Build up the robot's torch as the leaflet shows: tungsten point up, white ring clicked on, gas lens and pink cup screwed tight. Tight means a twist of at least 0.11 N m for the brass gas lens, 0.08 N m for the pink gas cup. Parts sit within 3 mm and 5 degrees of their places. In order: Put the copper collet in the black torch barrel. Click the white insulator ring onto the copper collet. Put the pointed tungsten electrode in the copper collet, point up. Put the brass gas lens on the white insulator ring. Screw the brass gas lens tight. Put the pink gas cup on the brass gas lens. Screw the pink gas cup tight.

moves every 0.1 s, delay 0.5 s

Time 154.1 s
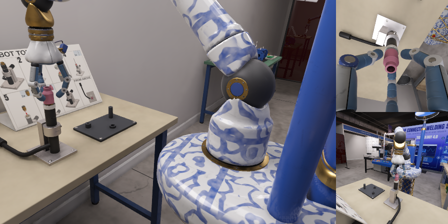C523 R417566417501600500582498443038t500473647i523513646m477513647e494480413

Rt500505500i497498500m505497500
Rt500505500i496498500m505497500
Rt500505500m505497500
Rt500499500i496498501m500499500
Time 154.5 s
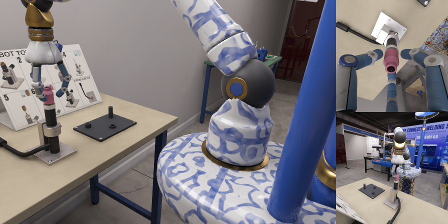C523 R417566417501600500585499447037t500474646i523513646m477513647e495480413

hold
Rt500499499i496498500
Rt500504499i497498498m505497498
Rt500508498i494496496m509495496
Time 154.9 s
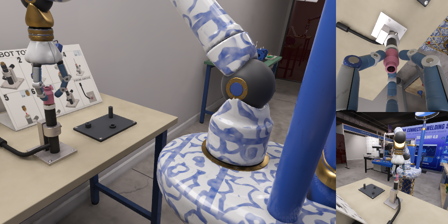C523 R417566417501600500584499447027t500478647i519511646m482511647e495480413

R500500500500504500500t500510497i491495495m512493495
R500500500500523500500t500507498i492496497m510494496
R500500500500542500500i493496497
R500500500500550500500t500507497i492496496
R500500500500553500500t500508497i491495496m510493495
R500500500500553500500t500508496i489494495m511492494
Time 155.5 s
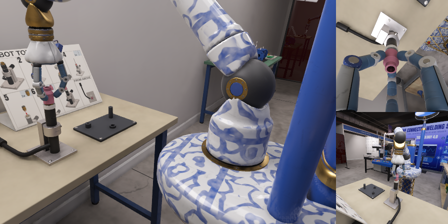C523 R417566417501600500584499446024t500479647i516510646m482510647e495479413

R500500500500552500500t500509496m512491493
R500500501500552500500m512491494
R501500501500552500500
R501499501500553500500i490495495m511491494
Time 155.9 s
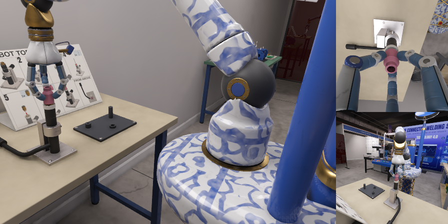C523 R417566417501600500535499406024t500479647i516510646m483511647e494478408

R501500501499552500500
R501500501499552500500
R501499500500552500500t500508497i489494495
R501500500500553500500
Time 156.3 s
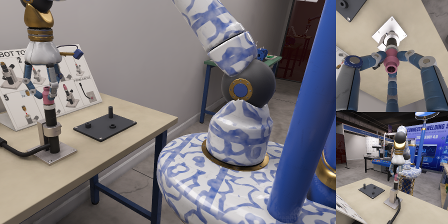C523 R417566417501600500456501410023t500480646i516510646m483511647e492476403

R501500501500553500500
R501500501500552499500i488494494m511490494
R501500500500552500500
R501500500500552500500
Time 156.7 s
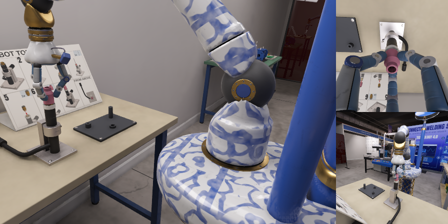C523 R417566417501600500405501470024t500480646i517510646m483512647e491475398

R501500500499552500500i488496495
R501500500500552500500
R502500500500553500500
R501500500500552500500
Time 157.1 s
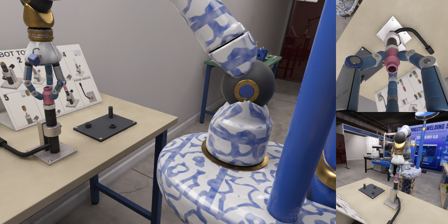C523 R417566417501600500408501540024t500480646i517510647m484511647e490475394

R501500500500552500500
R501500500500552500500
R501500500500552500500
R501500500500553500500
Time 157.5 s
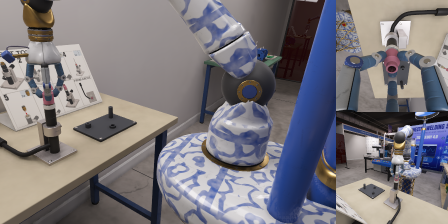C523 R417566417501600500476500597024t500480646i517510646m484511647e488476389

R501500500500553500500
R501500500500552500500
R501500500500548500500
R501500500500530500500
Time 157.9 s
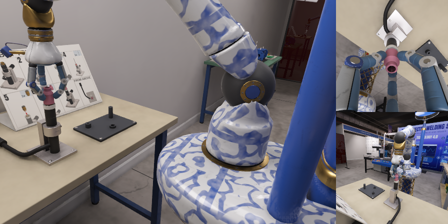C523 R417566417501600500553500585024t500480647i517510646m483511647e487476384

hold
R500500500500501499500t501508496i490497496m509492495
Rt501507497i492498497m508493496
Rt501507497m508494496
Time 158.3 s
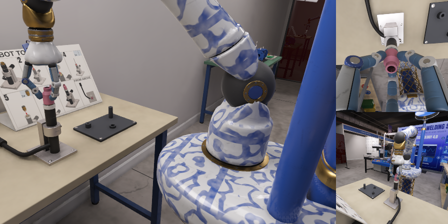C523 R417566417501600500598499520023t500479647i516510646m483510647e485478379

Rt501505498i494499498m506495497
R500500500500499500500t500502499i498499499m502498499
R501500500500497500500t500499500i501500500m499500500
R501500499500491500500t500499500m499500500
